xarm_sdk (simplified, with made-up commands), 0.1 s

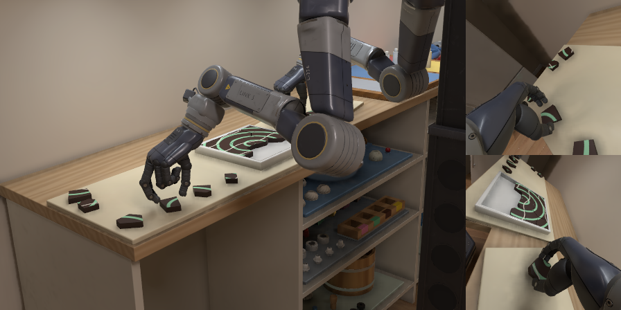R 483 -216 40, 1 2 -100, 42 91 2, 42, tips 15 16 124, 24 73 125, 7 74 125, -10 41 58, -21 40 53. L 334 383 45, 0 1 -100, -39 -92 -1, 42, tips 15 -18 124, 24 -75 125, 7 -75 125, -10 -40 66, -22 -39 59. Base. Camera -543 1140 532, 64 -69 -34, -74 -67 -4
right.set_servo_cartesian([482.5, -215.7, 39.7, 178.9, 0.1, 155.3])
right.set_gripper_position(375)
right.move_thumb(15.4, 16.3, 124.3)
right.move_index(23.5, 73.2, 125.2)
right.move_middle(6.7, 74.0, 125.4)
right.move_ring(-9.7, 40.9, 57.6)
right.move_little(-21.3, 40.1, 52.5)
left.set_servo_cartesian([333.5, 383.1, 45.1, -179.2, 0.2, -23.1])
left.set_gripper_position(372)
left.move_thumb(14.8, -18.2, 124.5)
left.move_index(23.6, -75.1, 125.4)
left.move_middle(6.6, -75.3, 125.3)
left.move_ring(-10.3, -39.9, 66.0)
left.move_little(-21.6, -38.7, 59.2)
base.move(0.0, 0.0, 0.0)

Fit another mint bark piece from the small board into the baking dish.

right.set_servo_cartesian([479.3, -206.1, 62.7, 179.0, 0.1, 152.8])
right.set_gripper_position(242)
right.move_thumb(16.1, 25.8, 123.3)
right.move_index(23.8, 69.8, 124.9)
right.move_middle(6.6, 69.1, 124.3)
right.move_ring(-9.7, 41.7, 55.9)
right.move_little(-21.1, 40.5, 52.1)
left.set_servo_cartesian([333.5, 383.2, 45.1, -179.2, 0.1, -23.1])
left.set_gripper_position(370)
left.move_thumb(14.9, -18.1, 124.5)
left.move_index(23.6, -74.6, 125.4)
left.move_middle(6.5, -74.8, 125.1)
left.move_ring(-10.2, -40.0, 66.3)
left.move_little(-21.5, -38.7, 59.2)
base.move(-0.2, 0.0, 0.0)
